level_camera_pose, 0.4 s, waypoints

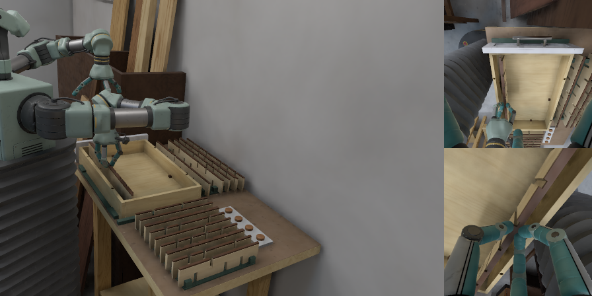R -367 628 1314, 3 100 -1, -83 2 -56, 5, tips 0 -16 145, 5 6 142, -5 6 142. L -457 449 1560, 0 100 0, 43 0 90, 142, tips 0 109 127, 95 -55 129, -95 -55 129. Base. Camera 715, 4 37 93, 99 -11 0
R408657578503600499417502444005t500500500i500500500m500500500 L386612640500600500543500590142t500500500i500500500m500500500 B500500500

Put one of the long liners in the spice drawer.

R409659578503600499417502444012t500523486i480485483m520485483 Li501499499m499499499
